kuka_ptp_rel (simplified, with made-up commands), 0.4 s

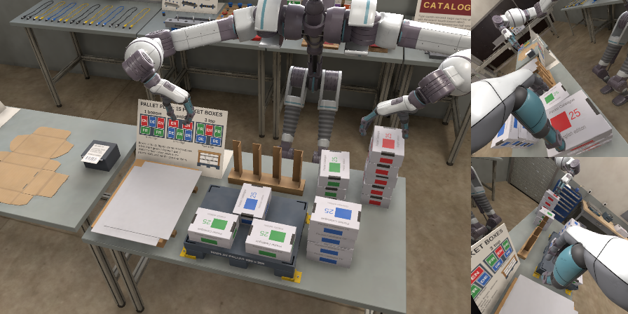R joints 87 70 -43 97 116 -92 -62, 631 -421 1082, 0 1 -100, 2 100 1, 31, tips 22 32 153, 30 83 155, 6 84 155. L joints 112 83 -79 120 123 -73 -57, 521 328 1055, 2 -1 -100, 1 100 -1, 119, tips 22 14 151, 30 -129 153, 6 -130 155. Torso joints 435. Base. Camera 1796 176 2035, -70 -23 -67, -27 96 -5

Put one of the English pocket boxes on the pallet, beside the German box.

R: PTP_REL {A1 -0.02, A2 0.05, A3 0.02, A4 0.06, A5 0.03, A6 0.02, A7 0.00}
R: GRIP(31.1)
L: PTP_REL {A1 -1.61, A2 3.09, A3 -0.06, A4 0.37, A5 0.49, A6 -0.07, A7 -3.31}
